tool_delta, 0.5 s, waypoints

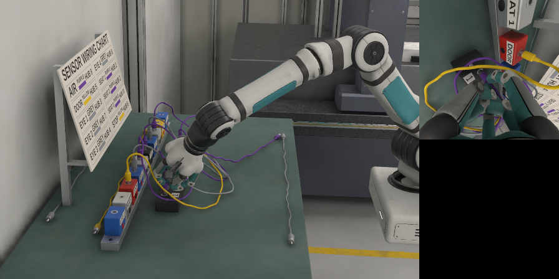R -101 668 1492, -48 79 39, -12 -50 86, 21, tips 0 23 110, 8 -5 143, -16 -18 82, -6 6 143, -23 -8 147. Base. Camera 738, 1 35 94, 100 -2 0

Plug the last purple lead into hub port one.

R497497508500499500499t500504490i487506491m503502512r509490492l501500499 B500500500
